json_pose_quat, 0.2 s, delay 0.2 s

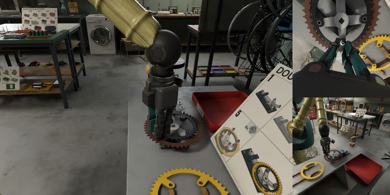R 470 -513 966, 0 0 -100, -49 -87 0, 17. Base. Camera 75 -714 1312, 74 47 -48, 53 -85 0
{"arm": {"position": [0.470, -0.513, 0.966], "rotation": [0.001, 0.967, -0.255, 0.000], "gripper": 0.017}, "base": [0.000, 0.000, 0.000]}

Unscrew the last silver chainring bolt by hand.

{"arm": {"position": [0.468, -0.523, 0.965], "rotation": [0.001, 0.994, 0.110, 0.000], "gripper": 0.008}}
